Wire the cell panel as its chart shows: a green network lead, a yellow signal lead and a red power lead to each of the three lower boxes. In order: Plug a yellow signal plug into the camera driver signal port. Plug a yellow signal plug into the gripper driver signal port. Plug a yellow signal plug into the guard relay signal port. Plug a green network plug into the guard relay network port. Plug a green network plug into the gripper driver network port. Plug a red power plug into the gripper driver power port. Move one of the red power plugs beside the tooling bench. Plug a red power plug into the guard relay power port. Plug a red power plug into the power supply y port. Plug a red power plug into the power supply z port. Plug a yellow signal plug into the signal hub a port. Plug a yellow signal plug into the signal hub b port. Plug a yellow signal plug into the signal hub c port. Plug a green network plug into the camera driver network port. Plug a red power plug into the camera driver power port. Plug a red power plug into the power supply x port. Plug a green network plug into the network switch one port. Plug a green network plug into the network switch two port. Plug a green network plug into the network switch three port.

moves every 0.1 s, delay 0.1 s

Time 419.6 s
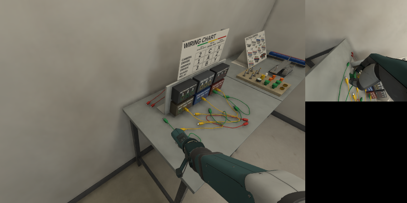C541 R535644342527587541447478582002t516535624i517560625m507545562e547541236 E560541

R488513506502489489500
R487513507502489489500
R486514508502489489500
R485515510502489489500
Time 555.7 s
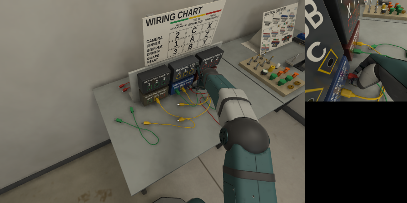C552 R561662398444575534582548531003t515535625i516559626m506545562e558583284 E563553

hold
R501500501
hold
R500500502
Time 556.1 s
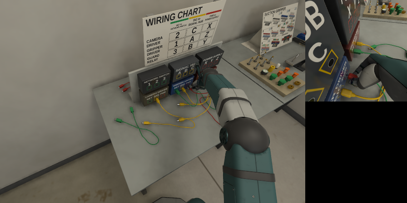C552 R561662398444575534582547531003t514535625i515559626m506545562e558583284 E563553

hold
R499500502t504524491i504476490
Rt505528488i505472487
R498500502t506531486i506468484
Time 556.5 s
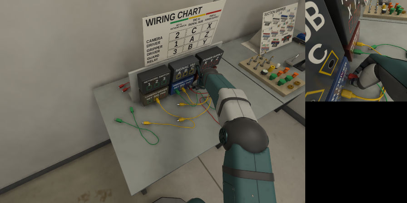C552 R561662398444575534582548531003t513535625i516559626m506545562e558584284 E563553

R499499500t506534484i503464480
Rt508534484
Ri507465481
R499500499
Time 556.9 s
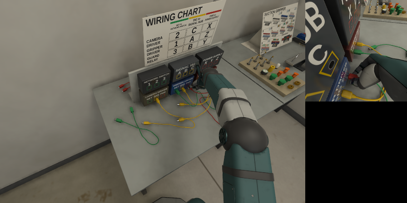C552 R561662398444575534582547531002t513536625i517559626m506545562e558584284 E563553

hold
hold
Rt506528488i506471487
Rt505521492i504478491m500501499
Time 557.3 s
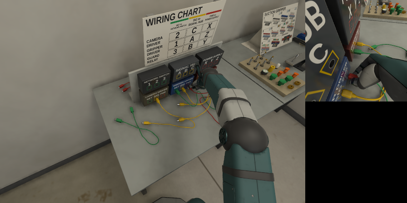C552 R561662398444575534582548531002t513535625i516559626m506545562e558584284 E563553

R499499500t505520493i504479492m500500499
hold
R499499501i503478491m500500501
R498500502t505524490i503473488m500500501
